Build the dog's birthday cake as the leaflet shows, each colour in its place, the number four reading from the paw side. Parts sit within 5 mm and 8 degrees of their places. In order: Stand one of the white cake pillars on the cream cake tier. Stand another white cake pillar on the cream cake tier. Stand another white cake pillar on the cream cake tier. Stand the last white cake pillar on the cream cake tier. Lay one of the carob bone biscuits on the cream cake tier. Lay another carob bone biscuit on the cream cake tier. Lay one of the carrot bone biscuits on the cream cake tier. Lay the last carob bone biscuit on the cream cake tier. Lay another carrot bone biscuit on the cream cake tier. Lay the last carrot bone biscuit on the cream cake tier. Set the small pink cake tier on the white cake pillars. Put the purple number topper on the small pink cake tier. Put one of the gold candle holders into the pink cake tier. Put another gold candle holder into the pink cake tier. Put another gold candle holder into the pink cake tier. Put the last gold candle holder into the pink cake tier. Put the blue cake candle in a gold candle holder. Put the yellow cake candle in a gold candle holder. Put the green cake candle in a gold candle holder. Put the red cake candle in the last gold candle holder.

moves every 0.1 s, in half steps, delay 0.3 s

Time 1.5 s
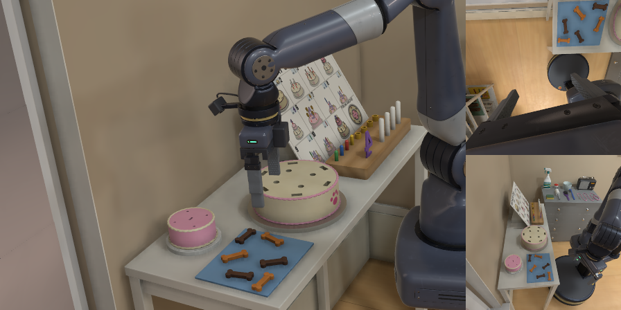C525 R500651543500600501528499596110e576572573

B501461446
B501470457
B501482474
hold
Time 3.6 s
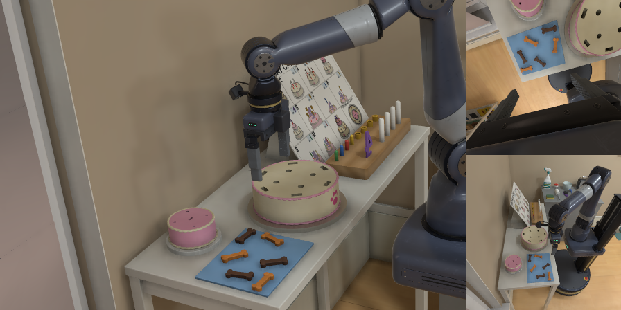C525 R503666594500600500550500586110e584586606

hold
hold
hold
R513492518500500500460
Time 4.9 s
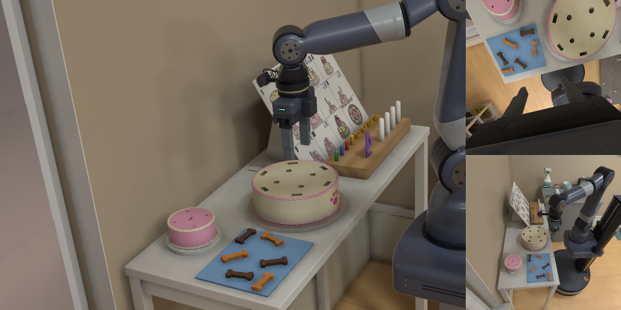C525 R520667614500600499548501588064e602589609

R568504586501496498500
R568506588501496498500
R567506585503496499500
R568506584503496499500
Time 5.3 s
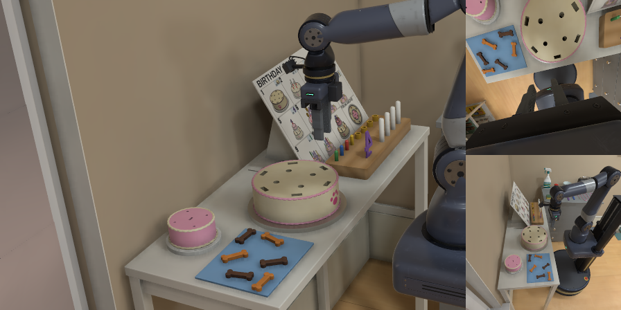C525 R535667632500600500546500589029e614590606

R569506584501496498500
R569506584501496498500
R568508586501496498500
R567510585503496499500
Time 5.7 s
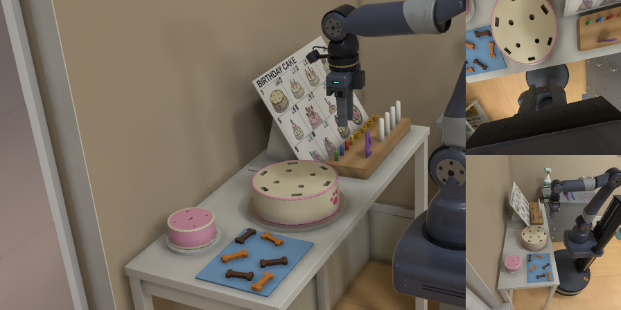C525 R550668650500600500543500590028e616590600

R566514583503496499500
R566516583501496498500
R564520582501496498500
R560522573
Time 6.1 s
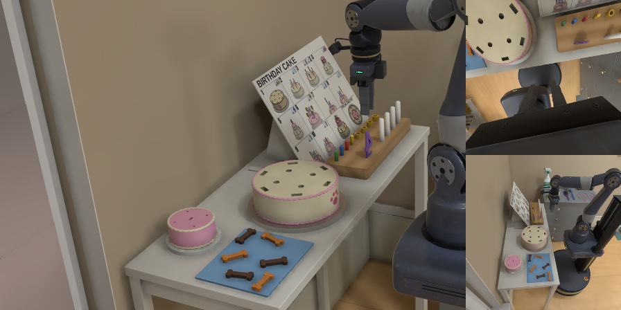C525 R565670668499600499540501592028e610590600

R544524554503498499500
R527526531
R511522514
R502514505
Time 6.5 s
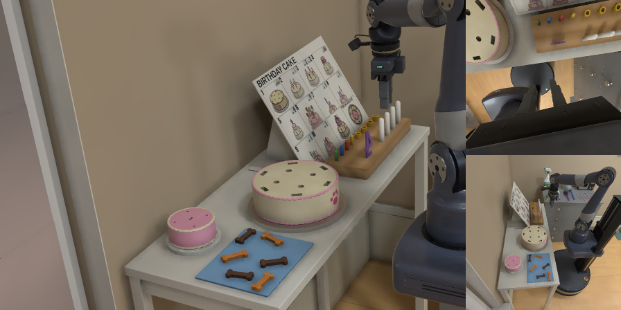C525 R579674684500600499538501593028e604589609

hold
hold
hold
hold
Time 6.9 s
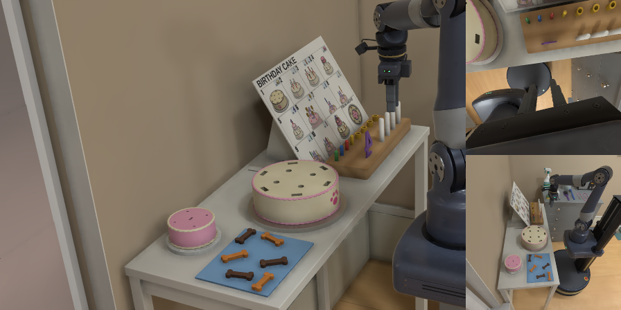C525 R582679688500600500537500593028e603589613

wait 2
R502492514
R502488532500502500500
R498494557500506500500
R496506579500508500500
R496518592500508500500
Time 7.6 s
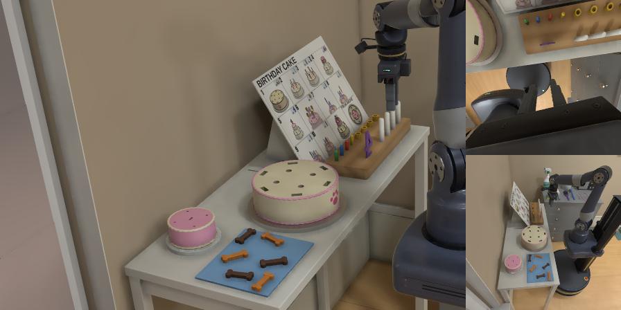C525 R582678689500600500537500593028e603589613

R496528592500508500500
R495540589500510500500
R496548583500510500500
R498556566502508501500
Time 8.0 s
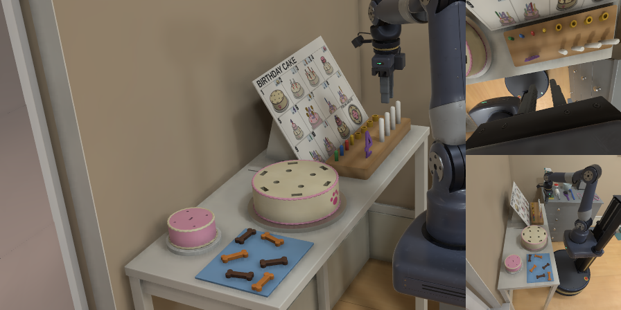C525 R582679705500600500542500591028e600591628

R500560549503508499500
R500548527
R498536508
R500520500
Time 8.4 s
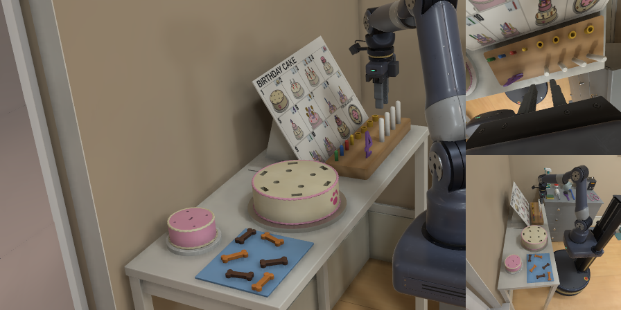C525 R581691724500600499549501587028e597597647

R501512498
R501504498
hold
hold
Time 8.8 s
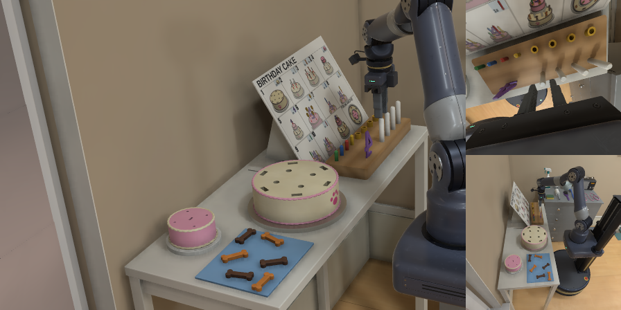C525 R581698727500600500550500587028e596601653

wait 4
R501498498
hold
hold
hold
R501518498499502502500
R500536496
R499536497
R499526497
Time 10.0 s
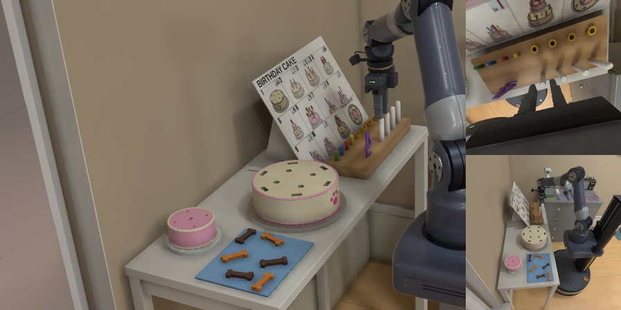C525 R581698726500600500550500587028e596600653

R501516498
R500508500
hold
hold
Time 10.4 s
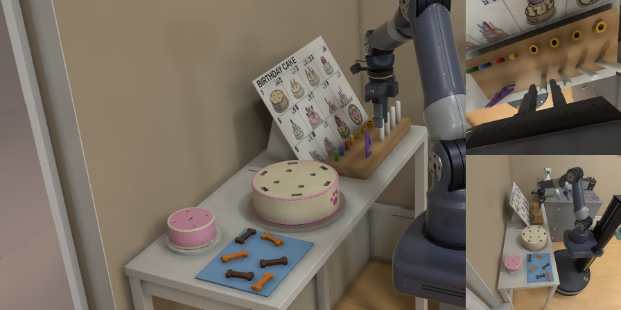C525 R581705726500600499551501586028e595602656

R501500498500500500483
hold
hold
R501500498
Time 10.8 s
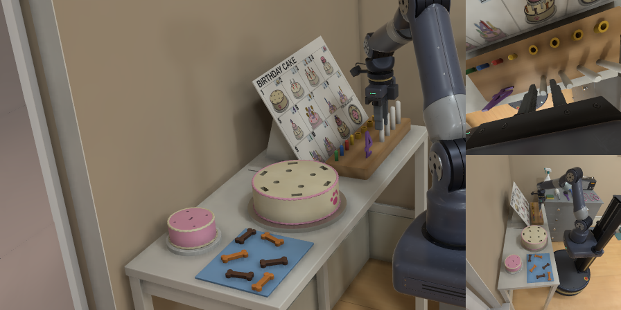C525 R581706726500600500551501586028e595603656

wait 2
R501478498
R498456499
R486444497
R468444493
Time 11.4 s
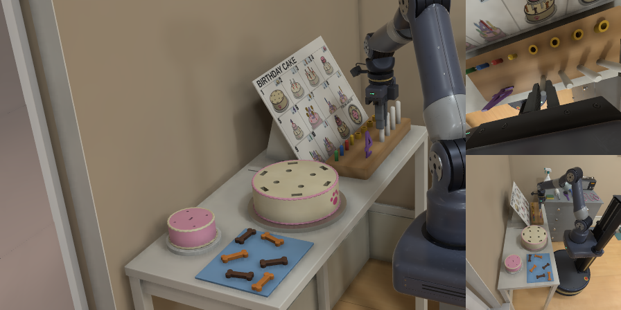C525 R581707726500600500551500586013e595602656

R441448484
R419454475
R408464465
R404470458
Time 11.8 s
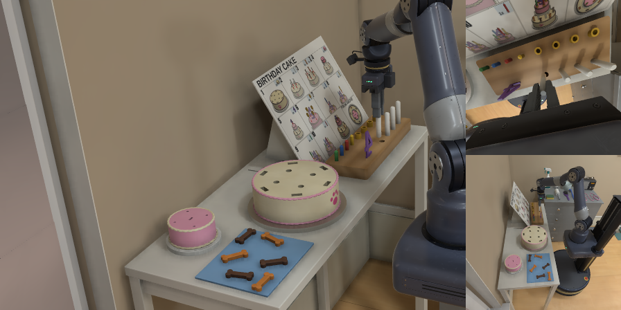C525 R578696725500600500551500586013e595600652

R406476450
R409478445
R414482441
R418484436
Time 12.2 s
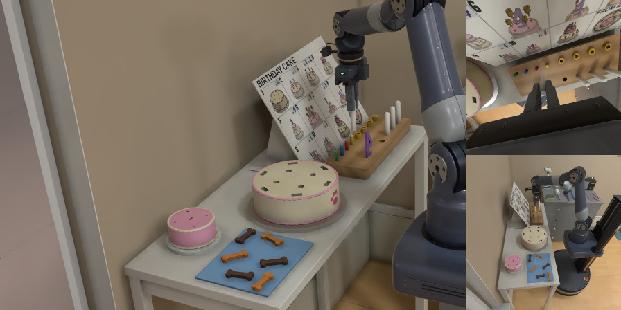C525 R559688719500600500551500586013e589598646

R423486430
R427488427
R429492419
R433492415
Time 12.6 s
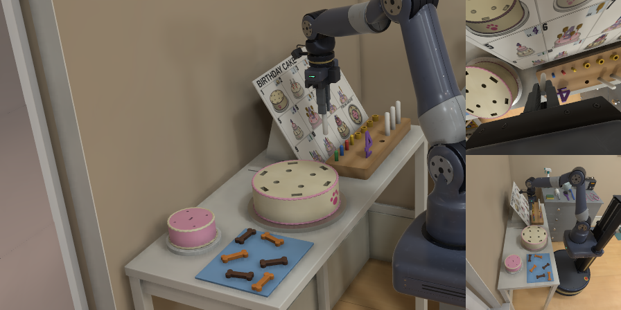C525 R539684706500600500551500586013e583597640

R439492413
R443496408
R449500405
R452502404
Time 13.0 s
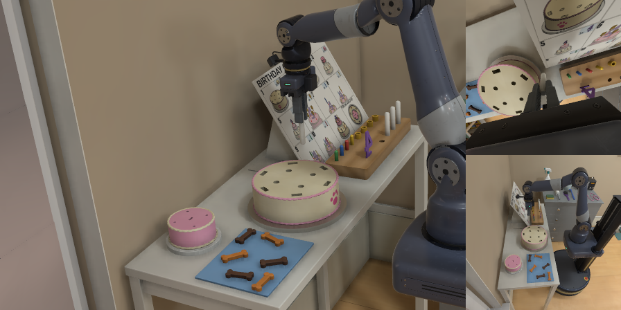C525 R523682689500600500551500586013e580595633

R460506406
R468512412
R480516434
R490518461
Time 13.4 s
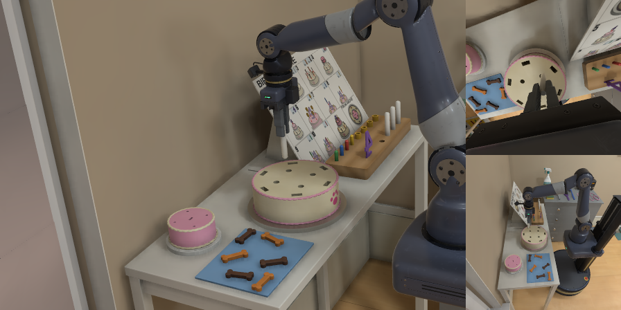C525 R512681671500600500551500586013e578594626

R497516483
R500512496
R502506501
hold
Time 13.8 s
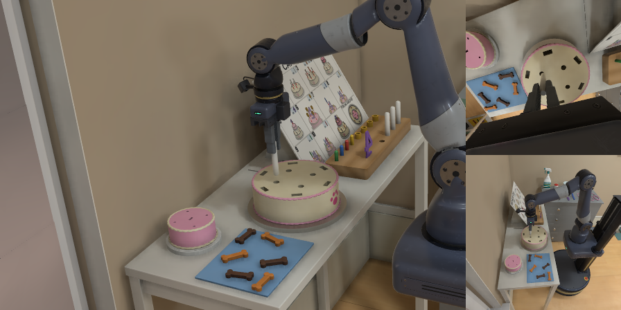C525 R506685654500600500551500586013e577594621

hold
hold
hold
hold
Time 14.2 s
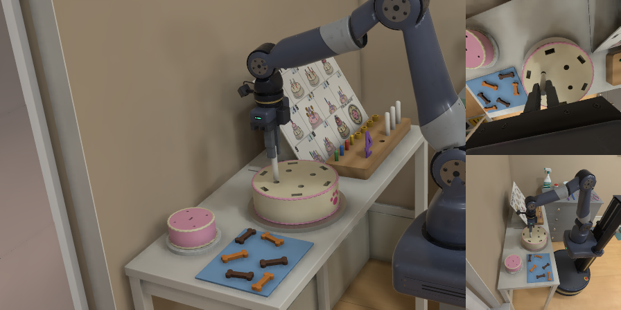C525 R505687653500600500551500586013e576594622

R501500503
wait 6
R503502499
R503504499501500498500
R501506498
R500510500
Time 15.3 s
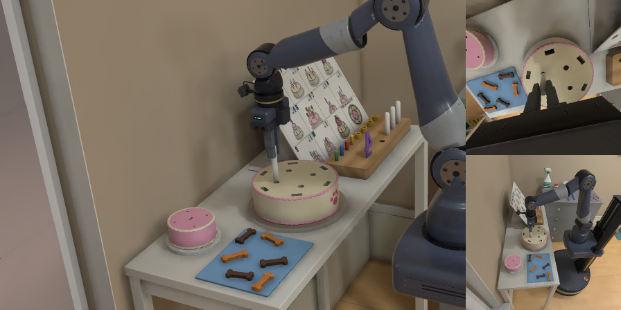C525 R505687653500600500551500586013e576594622

R502516501
R502520501
R502524501
R502526501
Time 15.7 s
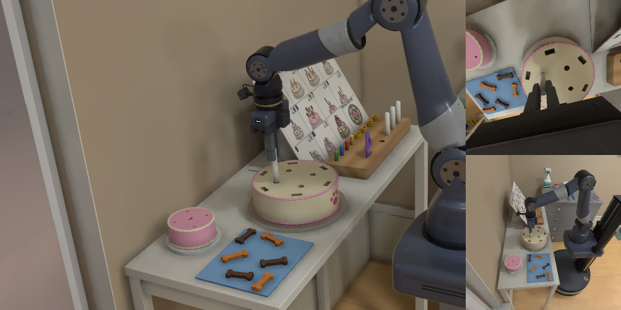C525 R505689653501600500551500586013e575595622

R502522501
R503514499
R503506499
hold
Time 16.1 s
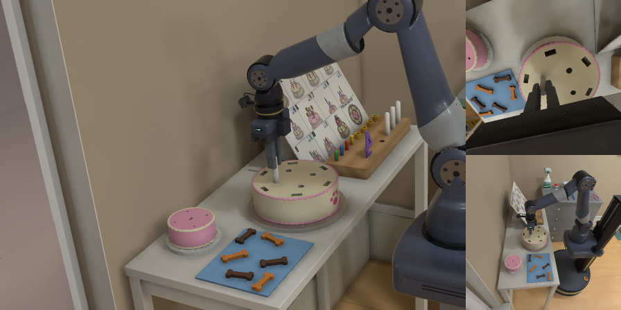C525 R505695653501600500551500586013e573595623

hold
R502498501500500500510
hold
hold
hold
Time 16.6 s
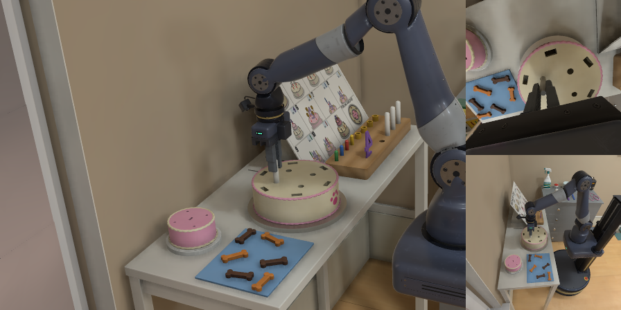C525 R506696653501600500551500586013e573596623

hold
hold
R500478500
R502458501
R509458509
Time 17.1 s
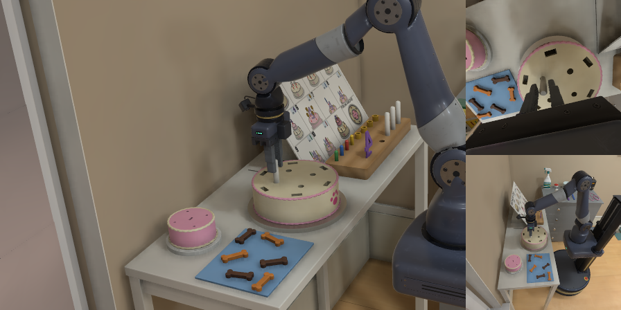C525 R506696653501600500551500586023e573596623

R521468520500500500505
R538478540
R557486556
R569490568
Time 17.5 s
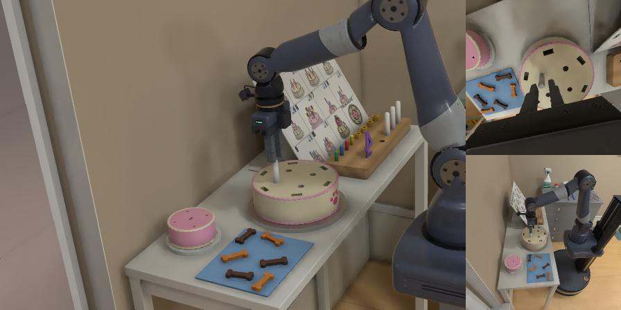C525 R507689655501600500551500586023e575595622

R573494573
R572498575500500500500
R574500575
R574500575
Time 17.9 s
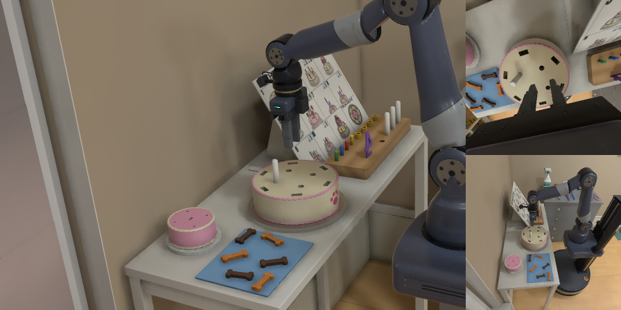C525 R519686667500600500551500586028e582593623

R574500575
R572502575
R572504575
R572506575
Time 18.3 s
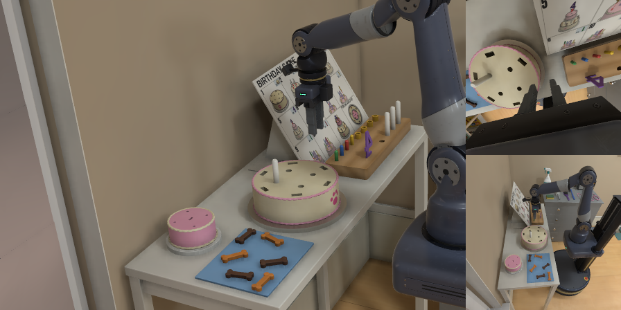C525 R535686683500600499551501586028e587592627

R572508575
R574508575
R572508575
R572508575
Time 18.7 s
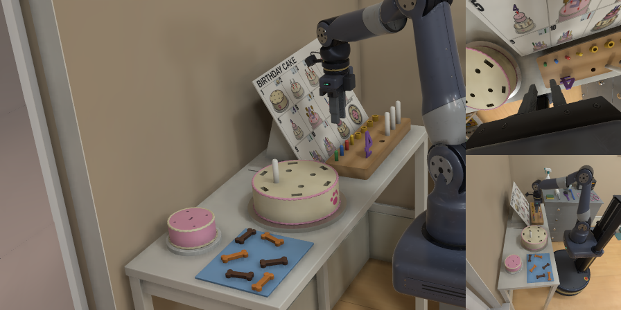C525 R551687700500600499551501586028e590593632

R570510574
R569514573
R569516573
R568520570
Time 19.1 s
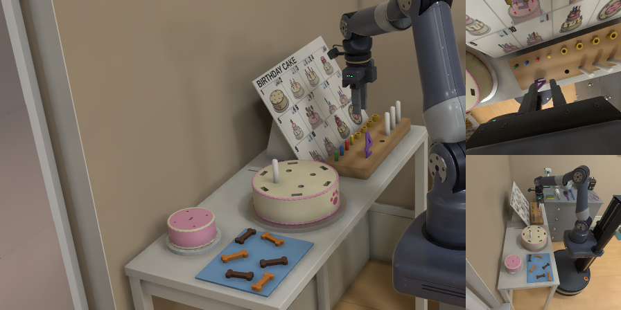C525 R567689716500600499551501586028e592596642

R561522562
R541524543
R524526523
R512520508
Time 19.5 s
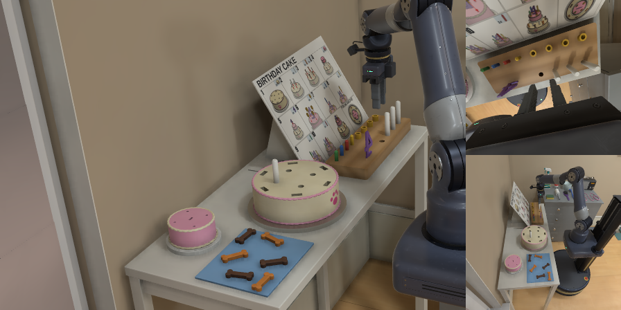C525 R581692730500600499551501586028e596601654

R504512502
hold
hold
hold
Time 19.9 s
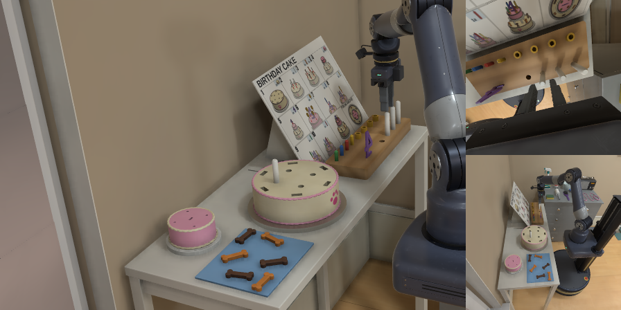C525 R587697736500600500551500586028e597605660

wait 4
R499500497
hold
hold
R501498498
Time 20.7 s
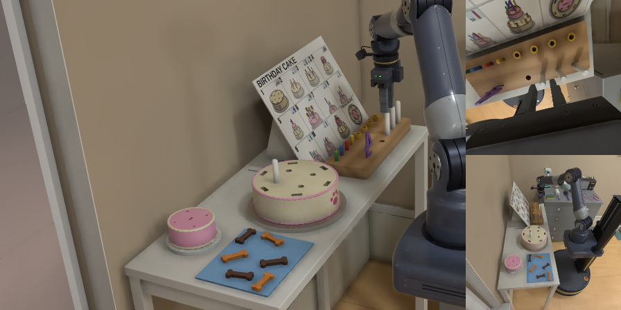C525 R587698736500600500551500586028e597605660

hold
R501502498
R499518497
R500534496
R500534496
R501524498
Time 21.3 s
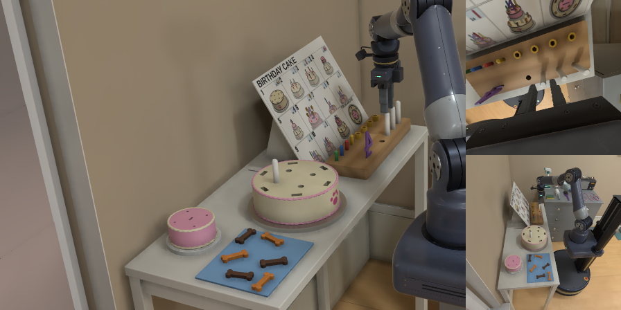C525 R587699736500600500551500586028e597605660

R501516498
R501510498502498501483
R501504498
R500500500500500500500
